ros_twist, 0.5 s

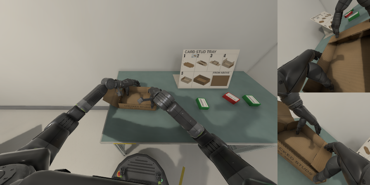R 484 -30 70, 19 5 -98, 96 19 19, 96, tips 17 -11 123, 23 108 123, 3 108 125, -12 107 122, -28 102 104. L 586 108 34, 22 -26 -94, -61 72 -34, 96, tips 16 11 122, 21 -107 123, 4 -106 125, -13 -107 121, -28 -104 102. Base. Head 6 46. Camera 92 8 571, 66 8 -75, 11 -99 -1

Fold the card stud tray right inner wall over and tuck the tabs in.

right_twist: {linear: {x: -0.026, y: -0.024, z: 0.005}, angular: {x: -0.08, y: 0.19, z: 0.49}}
right_gripper: {position: 0.096}
right_thumb: {thumb_x: -0.004, thumb_y: -0.004, thumb_z: -0.001}
right_index: {index_x: -0.002, index_y: -0.002, index_z: 0.001}
right_middle: {middle_x: 0.001, middle_y: -0.004, middle_z: 0.000}
right_ring: {ring_x: 0.000, ring_y: 0.000, ring_z: 0.000}
right_little: {little_x: 0.000, little_y: 0.000, little_z: 0.000}
left_twist: {linear: {x: 0.000, y: 0.000, z: 0.000}, angular: {x: 0.00, y: 0.00, z: 0.00}}
left_gripper: {position: 0.096}
left_thumb: {thumb_x: -0.003, thumb_y: -0.001, thumb_z: 0.000}
left_index: {index_x: 0.000, index_y: 0.000, index_z: 0.000}
left_middle: {middle_x: 0.000, middle_y: 0.000, middle_z: 0.000}
left_ring: {ring_x: 0.000, ring_y: 0.000, ring_z: 0.000}
left_little: {little_x: 0.000, little_y: 0.000, little_z: 0.000}
cmd_vel: {linear: {x: 0.000, y: 0.000}, angular: {z: 0.000}}
head: {pan: 0.00, tilt: 0.00}
